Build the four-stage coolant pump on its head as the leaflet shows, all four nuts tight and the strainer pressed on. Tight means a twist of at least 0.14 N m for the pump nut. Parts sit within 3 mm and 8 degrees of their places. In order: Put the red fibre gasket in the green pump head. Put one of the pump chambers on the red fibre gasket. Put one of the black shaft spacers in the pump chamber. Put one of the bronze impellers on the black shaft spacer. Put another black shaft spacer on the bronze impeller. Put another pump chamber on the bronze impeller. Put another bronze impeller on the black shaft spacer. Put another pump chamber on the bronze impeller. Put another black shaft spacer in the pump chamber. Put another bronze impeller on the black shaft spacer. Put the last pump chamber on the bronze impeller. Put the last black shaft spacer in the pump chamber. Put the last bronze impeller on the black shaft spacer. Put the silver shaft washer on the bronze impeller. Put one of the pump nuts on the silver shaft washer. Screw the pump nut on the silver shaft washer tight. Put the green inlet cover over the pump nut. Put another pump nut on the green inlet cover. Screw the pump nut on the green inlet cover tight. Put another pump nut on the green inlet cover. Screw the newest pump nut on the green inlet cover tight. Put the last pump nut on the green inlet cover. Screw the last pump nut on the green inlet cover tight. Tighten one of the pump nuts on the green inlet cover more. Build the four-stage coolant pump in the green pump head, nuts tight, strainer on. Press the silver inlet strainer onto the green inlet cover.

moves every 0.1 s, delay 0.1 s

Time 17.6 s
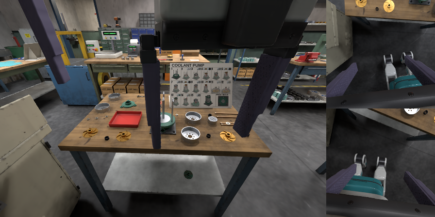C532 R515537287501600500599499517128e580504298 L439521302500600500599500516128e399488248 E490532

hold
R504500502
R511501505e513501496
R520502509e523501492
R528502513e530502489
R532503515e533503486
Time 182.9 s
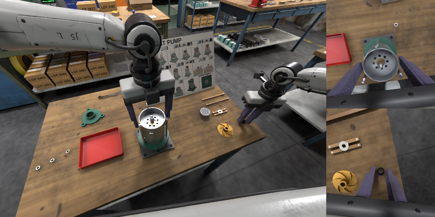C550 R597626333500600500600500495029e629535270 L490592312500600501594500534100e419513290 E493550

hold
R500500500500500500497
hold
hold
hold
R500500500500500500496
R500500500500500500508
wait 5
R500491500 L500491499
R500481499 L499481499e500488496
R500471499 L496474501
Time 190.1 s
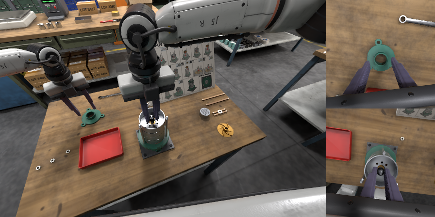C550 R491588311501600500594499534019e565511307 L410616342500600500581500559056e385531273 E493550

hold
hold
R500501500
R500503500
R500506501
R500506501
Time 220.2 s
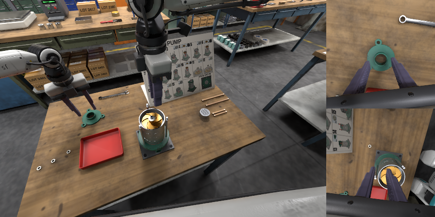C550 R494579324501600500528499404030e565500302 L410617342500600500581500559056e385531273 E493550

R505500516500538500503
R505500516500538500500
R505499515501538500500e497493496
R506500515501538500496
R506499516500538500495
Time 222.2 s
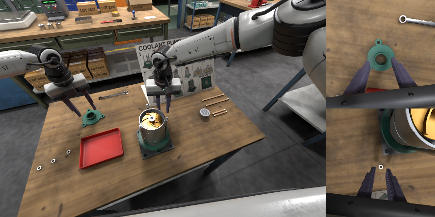C550 R500620343500600500400500493028e558517309 L410617342500600500581500559056e385531274 E493550

R501516501
R501508500
hold
R500500500
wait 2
R499502499
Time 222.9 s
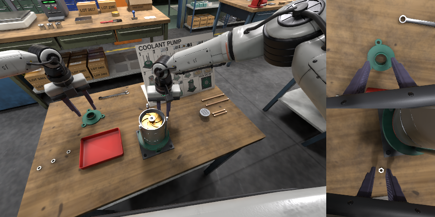C550 R501626343500600500400500493028e558523310 L410617342500600500581500559056e385531273 E493550

R498505499
R499507499
R500506499
hold
R500501500
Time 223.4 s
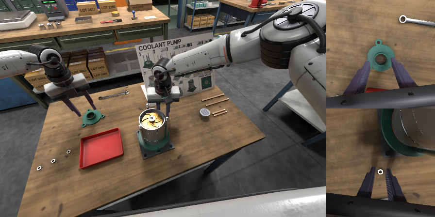C550 R500628343500600500400500493028e557524310 L410617342500600500581500559056e385531273 E493550

hold
hold
R500500500500500500493
hold
R501501500
hold
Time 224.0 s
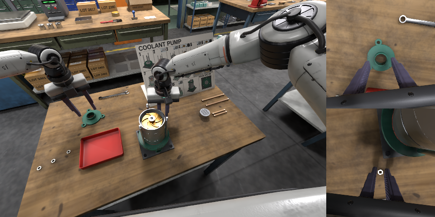C550 R500629343500600500400500493021e557524310 L410617342500600500581500559056e385531273 E493550

hold
R500500500500500500489
hold
hold
hold
R500500500500500500497
hold
R500500500500500500506
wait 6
R499491500
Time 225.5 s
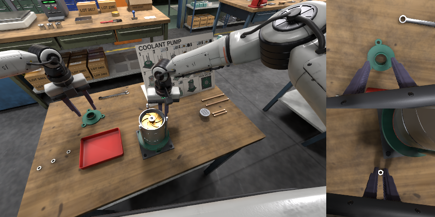C550 R500629343500600500400500493013e557524310 L410617342500600500581500559056e385531273 E493550

R499481500
R500471499
R500464499
R500461499
R500460499
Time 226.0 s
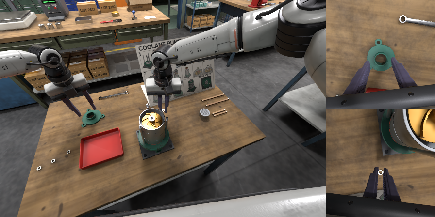C550 R500615342499600501400499493013e560517309 L410617342500600500581500559056e385531273 E493550

R500461500
R500462501
R500462500499499500500
R499462500499496500500
R500462500500483500500
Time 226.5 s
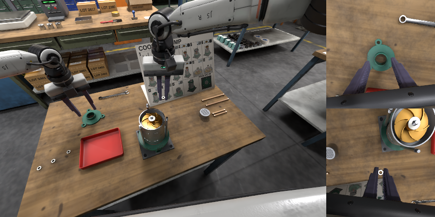C550 R500591342499600500400499491013e563506305 L410617342500600500581500559056e385531273 E493550

R501462500500469500500
R500471498500463500500
R498482494500462500500
R496492490500462500500e502498499
R496497487500462500500
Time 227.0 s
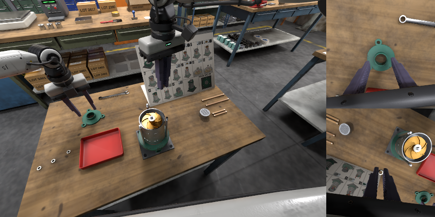C550 R500578340499600500423499436013e565503304 L410617342500600500581500559056e385531273 E493550

R496500486500463500500
R495501486499463500500
R494500485499462500500
R494499485500462500500
R495500486500463500500
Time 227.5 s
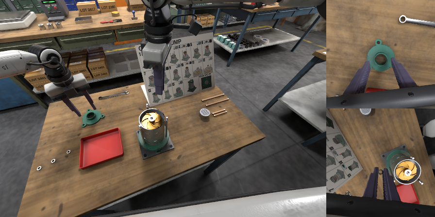C550 R497577332499600499485499401013e567504304 L410617342500600500581500559056e385531273 E493550

R496500486500463500500e500502501
R496500486500462500500
R495500486500462500500
R496501486500463500500
R496500486500463500500
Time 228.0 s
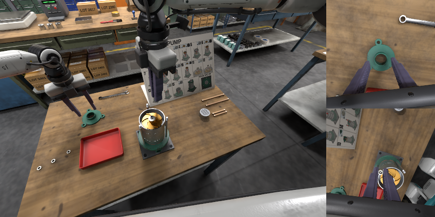C550 R494577324500600500560500420013e567507305 L410617342500600500581500559056e385531273 E493550

R496500486499462500500
R496501486499462499500e498502501
R496501486500463500500
R495500486500463500500
R495500486500462500500
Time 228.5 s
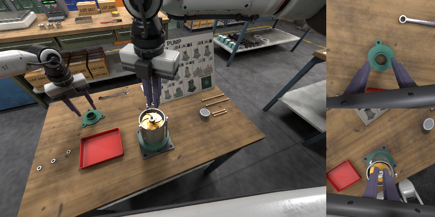C550 R492578316500600500598500481013e566510306 L410617342500600500581500559056e385531274 E493550

R496500487500464500500
R496505489500471500500
R497511493500480500500
R499513496500490500500
R500513499500497500500
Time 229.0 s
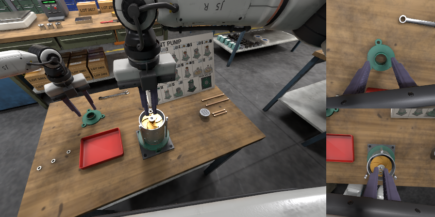C550 R490581311501600500596499527013e565513308 L410617342500600500581500559056e385531273 E493550

R500508500
hold
hold
hold
R501502501
R501503501
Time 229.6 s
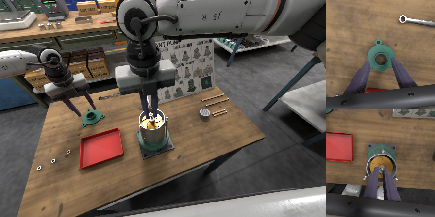C550 R490584311500600500596499527013e565515308 L410617342500600500581500559056e385531273 E493550

R501503501
hold
R500501500
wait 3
R500501500
R499502500
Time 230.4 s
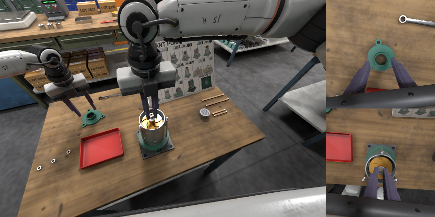C550 R491585312501600500596499527013e566515308 L410617342500600500581500559056e385531273 E493550

R499503500
R500502500
R500501500
hold
hold
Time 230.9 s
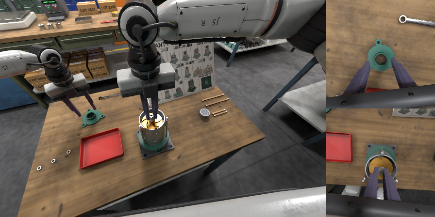C550 R490586311501600500596499527013e565516308 L410617342500600500581500559056e385531273 E493550

R500501500500505500500
R500501500500513500500e499495498
R500500500500525500500
R500500500500536500500
R500500500500541500500
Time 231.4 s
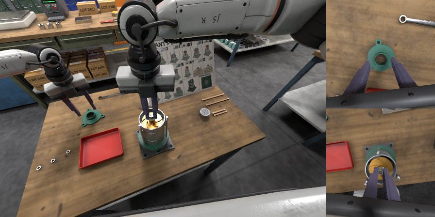C550 R491585311501600500600499491013e565513308 L410617342500600500581500559056e385531273 E493550

R500500500500542500500
R500500500500542500500e499490497
R500500500500542500500
R500500500500542500500
R501500501500542500500
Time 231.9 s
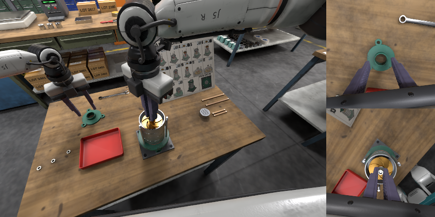C550 R490586311501600500562499422013e564509306 L410617342500600500581500559056e385531273 E493550

R500500501500542501500
R500500500500542501500e499489496
R500500501500542500500
R500500500500541500500
R500500501501542499500
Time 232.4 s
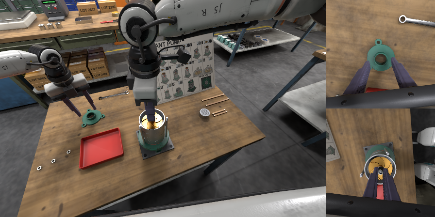C550 R490586311500600498495498400013e564505305 L410617342500600500581500559056e385531274 E493550

R500500500501542499500
R500500500500542500500
R500501500500542501500e497488493
R500501500500542500500
R500500500500542500500
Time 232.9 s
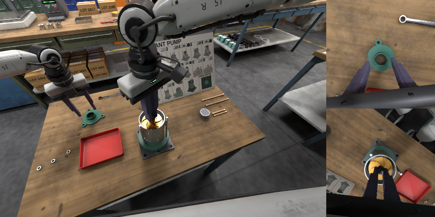C550 R490586311499600499424499435013e562499302 L410617342500600500581500559056e385531273 E493550

R500499500500542500500
R500499500500542500500
R500499500500542500500
R500499500500542500500
R500499500500542499500e491485490
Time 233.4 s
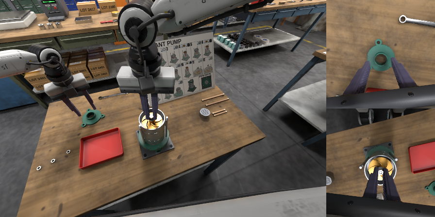C550 R490586312499600500400499510013e560493298 L410617342500600500581500559056e385531273 E493550

R500499500500541499500
R500499500501541500500
R500499500501542500500
R500499500500542500500
R500499500500539500500
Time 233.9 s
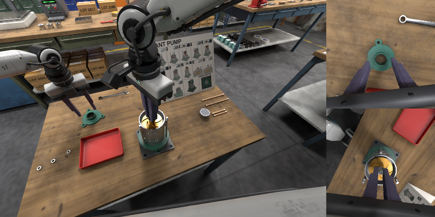C550 R490586312499600501438499579013e556486293 L410617342500600500581500559056e385531273 E493550

R500499500500524500500
R500499500500508500500
hold
hold
R500499500500500500514
R500499500500500500510
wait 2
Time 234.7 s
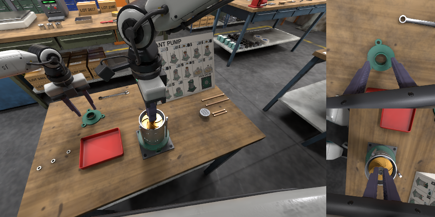C550 R490586312499600501464499593013e553484290 L410617342500600500581500559056e385531273 E493550

hold
hold
R500501500500488500500
R500501500500467500500
R500500500500452499500
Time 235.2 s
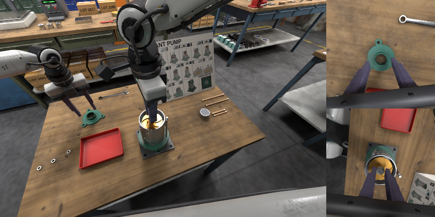C550 R490586312499600501457499590023e554484291 L410617342500600500581500559056e385531274 E493550

R500500500500448500500
R500500500500448500500
R500500500500448500500
R499500500500448500500e506513509
R500501500500448500500
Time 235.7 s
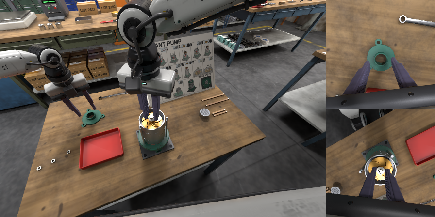C550 R490586312499600500401499516023e559493298 L410617342500600500581500559056e385531273 E493550

R500501500500447500500
R500500500500447500500
R500500501500448500500
R500500500500448500500e504511506
R500500500500448500500
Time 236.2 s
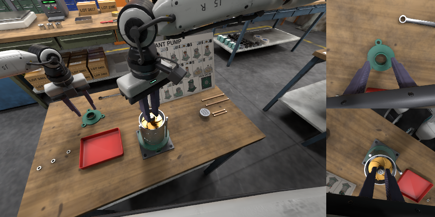C550 R490586312500600499434499425023e563501303 L410617342500600500581500559056e385531273 E493550

R500500500500448500500
R500501500500447500500
R500500500500447500500
R500500500500448500500e501509503
R500500500500448500500
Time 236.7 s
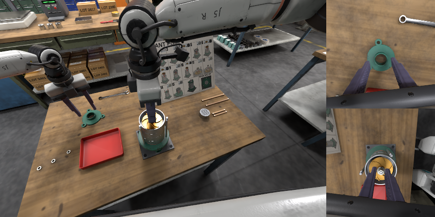C550 R490586311500600500528500404023e565508306 L410617342500600500581500559056e385531273 E493550

R500500500500448500500
R500500500500448499500
R500500500500447499500e500508503
R500500499500447500500
R501500500500448500500
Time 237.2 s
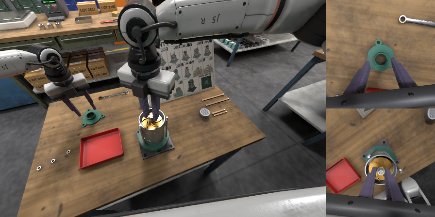C550 R490586312501600500596499472023e565513308 L410617342500600500581500559056e385531273 E493550

R500500500500448500500
R500501500500448500500e500506502
R500500499500447500500
R500500499500459499500
R500500500500481499500
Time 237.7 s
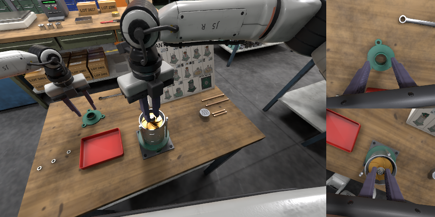C550 R491587312500600501575500566023e566518309 L410618342500600500581500559056e385531274 E493550

R500500501
hold
hold
R500500500500500500487
hold
hold
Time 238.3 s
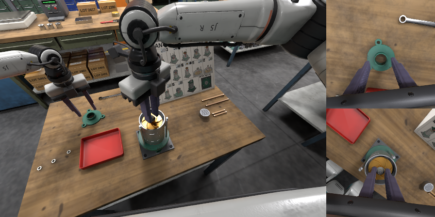C550 R491587312501600501563499578023e565519309 L410618342500600500581500559056e385531274 E493550

hold
hold
hold
R500500501501512500497
R500500501501534500506
R500500501500548500500
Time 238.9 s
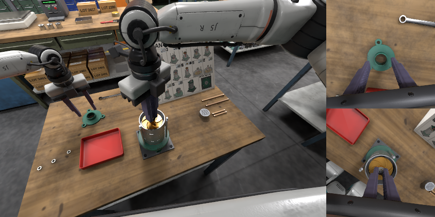C550 R491587312501600501573499568013e565518309 L410618342500600500581500559056e385531274 E493550

R500500501500552500500e500490497
R500500501500553500500
R500500501501553500500
R501500501501553500500
R501500501500553500500e500488496
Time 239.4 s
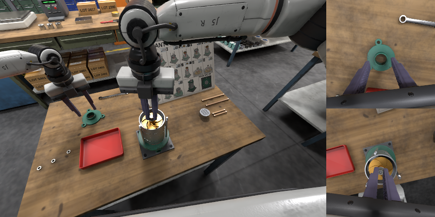C550 R491586311501600500599499486013e565514308 L410617342500600500581500559056e385531274 E493550

R501500501500553500500
R500500501500553500500
R500500501500553500500
R500500501500552500500
R500500500500552499500e497486494
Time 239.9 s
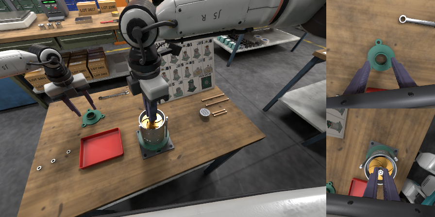C550 R490586311500600499540499408013e565509306 L410617342500600500581500559056e385531274 E493550

R501500500500553499500
R501500500501553500500
R501500500501552500500
R501500500500552500500
R501500500500552499500e494484492
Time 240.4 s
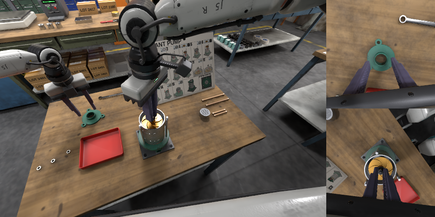C550 R490586311499600500436499423013e563500302 L410617342500600500581500559056e385531273 E493550

R501500500500553499500
R501500500500553500500
R501500500500552500500
R500500499500552500500
R500500499500552500500e490483488
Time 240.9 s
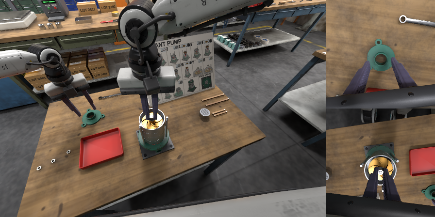C550 R490586312499600500400499503013e561494299 L410617342500600500581500559056e385531273 E493550

R500500500500552499500
R500500500500553499500
R500500500500553500500
R500500500500540500514
R500500500500519500510
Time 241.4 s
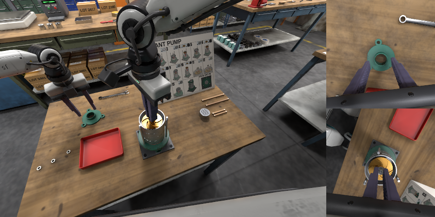C550 R490587312500600501456499590013e554485291 L410617342500600500581500559056e385531273 E493550

hold
hold
hold
hold
R500500500500488500500
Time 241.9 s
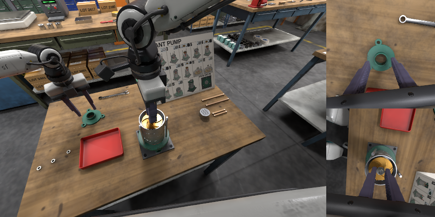C550 R490586312500600501464499593023e554484291 L410617342500600500581500559056e385531273 E493550

R500500500500466500500
R500500500500452500500
R500500500500448500500
R500500500500448500500
R500500500500448500500
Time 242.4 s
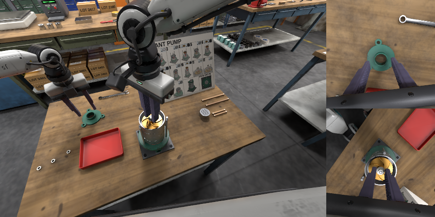C550 R490586312499600500411499545023e559492297 L410617342500600500581500559056e385531273 E493550

R500500500500448500500e506513509
R500500500500447500500
R500500500500447500500
R500500500500448500500
R500500500500448500500
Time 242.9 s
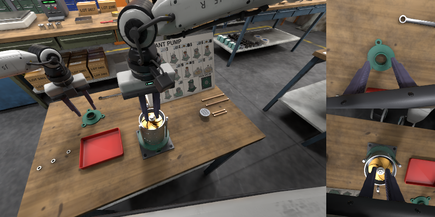C550 R490586311499600500410499457023e562498301 L410617342500600500581500559056e385531273 E493550

R500500500500448500500e503511505
R500501500500448500500
R500500500500448500500
R500500500500447500500
R500501500500447500500
